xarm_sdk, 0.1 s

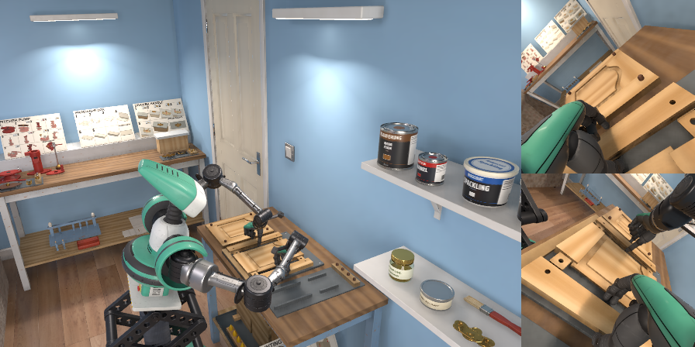R 529 -119 36, 2 -1 -100, -12 99 -1, 52, tips 15 13 124, 23 80 125, 6 80 126, -10 41 66, -21 39 60. L 502 146 36, -3 5 -100, 11 -99 -5, 34, tips 15 -13 125, 15 -80 125, 6 -44 74, -10 -40 66, -21 -40 59. Base. Camera -81 -1460 1089, 33 86 -38, 93 -37 -2
right.set_servo_cartesian([528.8, -118.6, 36.4, -179.4, 1.3, -173.0])
right.set_gripper_position(458)
right.move_thumb(15.1, 13.3, 124.4)
right.move_index(23.5, 79.8, 125.3)
right.move_middle(6.2, 80.1, 125.5)
right.move_ring(-9.7, 40.7, 66.2)
right.move_little(-20.9, 38.7, 59.8)
left.set_servo_cartesian([501.9, 145.8, 36.0, -177.1, 1.4, 6.2])
left.set_gripper_position(299)
left.move_thumb(15.0, -13.0, 124.7)
left.move_index(14.7, -79.9, 125.1)
left.move_middle(6.0, -43.6, 74.0)
left.move_ring(-9.8, -40.3, 65.7)
left.move_little(-21.4, -39.5, 59.0)
base.move(0.0, 0.0, 0.0)

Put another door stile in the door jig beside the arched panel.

right.set_servo_cartesian([528.7, -118.5, 49.7, -179.3, 1.2, -173.0])
right.set_gripper_position(457)
right.move_thumb(15.0, 13.6, 124.4)
right.move_index(23.4, 80.1, 125.3)
right.move_middle(6.1, 80.2, 125.5)
right.move_ring(-9.7, 40.7, 66.4)
right.move_little(-21.1, 39.0, 59.1)
left.set_servo_cartesian([501.2, 145.9, 49.2, -177.0, 1.4, 6.2])
left.set_gripper_position(293)
left.move_thumb(15.2, -13.1, 124.6)
left.move_index(14.7, -80.5, 125.1)
left.move_middle(6.0, -43.7, 73.7)
left.move_ring(-9.8, -40.3, 65.8)
left.move_little(-21.3, -39.5, 59.1)
base.move(0.2, 0.0, 0.0)
